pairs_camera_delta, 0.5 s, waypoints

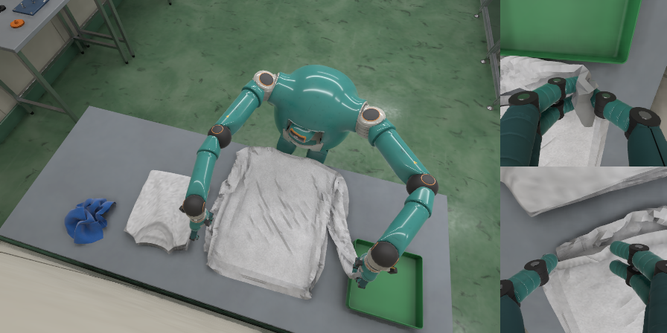R -192 250 1124, -3 51 86, 46 -75 47, 55, tips 0 -37 145, 12 36 147, -12 36 147. L 384 389 996, -1 58 81, -23 79 -57, 0, tips 0 8 144, 12 -7 145, -12 -10 146. Base. Camera 1218, 1 -47 -88

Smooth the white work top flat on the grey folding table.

R: position x=+0 y=+0 z=+0 grip=+1 thumb thumb_x=+0 thumb_y=+0 thumb_z=+0 index index_x=+0 index_y=+1 index_z=+0 middle middle_x=+0 middle_y=+0 middle_z=+0 | L: position x=+29 y=-27 z=-32 rotation rx=-2.6 ry=-0.5 rz=-1.5 thumb thumb_x=+0 thumb_y=-10 thumb_z=-5 index index_x=+0 index_y=+8 index_z=-3 middle middle_x=+0 middle_y=+9 middle_z=-3 | base forward=+0 left=+0 turn_left=+0.0
